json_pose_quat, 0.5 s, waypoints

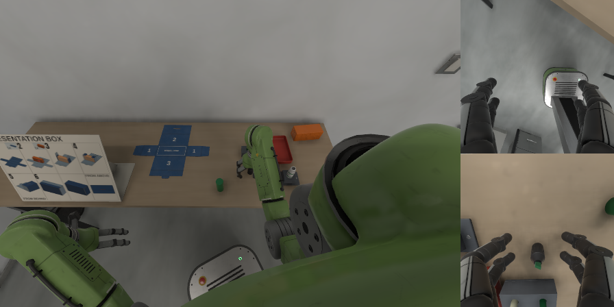R 395 -287 35, 0 0 -100, 45 89 0, 79, tips 18 -48 147, 18 47 146, -18 47 147, -18 -47 146. L 349 312 89, 0 0 -100, 0 -100 0, 126, tips 18 74 147, 18 -74 147, -18 -74 147, -18 74 147. Base. Camera 97 -33 748, 50 -25 -83, -45 -89 0
{"right": {"position": [0.395, -0.287, 0.035], "rotation": [0.001, 0.231, 0.973, 0.002], "gripper": 0.079, "thumb": [0.018, -0.048, 0.147], "index": [0.018, 0.047, 0.146], "middle": [-0.018, 0.047, 0.147], "ring": [-0.018, -0.047, 0.146]}, "left": {"position": [0.349, 0.312, 0.089], "rotation": [0.000, -1.000, 0.001, 0.002], "gripper": 0.126, "thumb": [0.018, 0.074, 0.147], "index": [0.018, -0.074, 0.147], "middle": [-0.018, -0.074, 0.147], "ring": [-0.018, 0.074, 0.147]}, "base": [0.000, 0.000, 0.000]}

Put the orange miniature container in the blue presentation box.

{"right": {"position": [0.392, -0.338, 0.114], "rotation": [-0.002, 0.087, 0.996, -0.001], "gripper": 0.081, "index": [0.018, 0.049, 0.146], "middle": [-0.018, 0.048, 0.147], "ring": [-0.018, -0.049, 0.146]}, "left": {"position": [0.348, 0.312, 0.089], "rotation": [0.000, -1.000, 0.001, 0.001]}}
